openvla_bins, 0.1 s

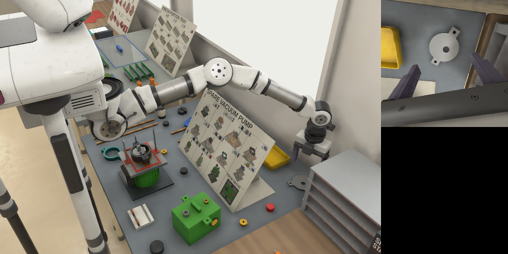R 425 134 1215, 3 80 60, 74 38 -55, 90. Base. Camera 953, -3 -80 -60

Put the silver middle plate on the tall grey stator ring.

128 133 132 128 128 128 208 128 128 128
